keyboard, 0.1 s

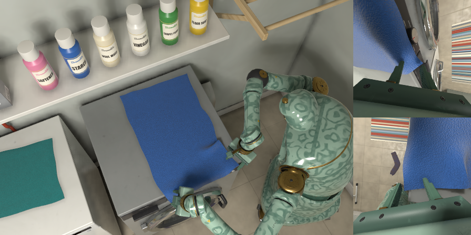R 222 1439 493, -23 96 -16, -70 -5 71, 56. L -38 1442 336, -41 85 33, -17 29 -94, 42. Camera 2305, -2 90 45, 100 2 0

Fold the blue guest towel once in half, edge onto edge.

R> x40 L> i1 z14
